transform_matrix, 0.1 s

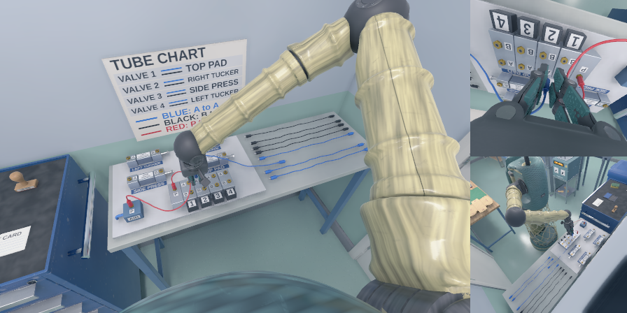R 637 -45 130, 32 -1 -95, 3 100 0, 14. Base. Head -18 47. Camera 126 -24 763, 65 -21 -73, -31 -95 0
matrix: -0.947 0.029 0.320 0.637 0.028 1.000 -0.007 -0.045 -0.320 0.002 -0.947 0.130; gripper: 0.014
base: 0.000 0.000 0.000
head: -0.314 0.820

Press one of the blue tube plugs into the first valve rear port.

matrix: -0.936 -0.015 0.351 0.647 -0.015 1.000 0.003 -0.030 -0.351 -0.003 -0.936 0.123; gripper: 0.000
base: 0.000 0.000 0.001
